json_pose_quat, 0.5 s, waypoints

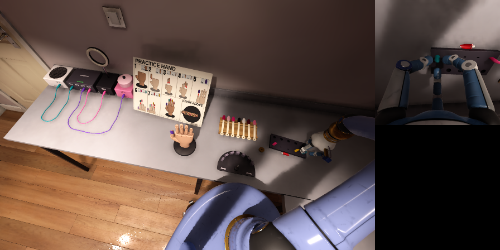R 580 -135 59, 0 0 -100, 25 97 0, 23, tips 0 -19 147, 17 10 147, -17 10 146. Base. Head 33 59. Camera -3 188 825, 43 28 -86, 55 -84 0
{"arm": {"position": [0.580, -0.135, 0.059], "rotation": [0.000, -0.124, -0.992, -0.001], "gripper": 0.023, "thumb": [0.000, -0.019, 0.147], "index": [0.017, 0.010, 0.147], "middle": [-0.017, 0.010, 0.146]}, "base": [0.000, 0.000, 0.000], "head": [0.576, 1.032]}

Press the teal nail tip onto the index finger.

{"arm": {"position": [0.580, -0.136, 0.049], "rotation": [-0.001, -0.124, -0.992, -0.001], "gripper": 0.021, "thumb": [0.000, -0.017, 0.147], "index": [0.014, 0.008, 0.147], "middle": [-0.015, 0.009, 0.146]}}
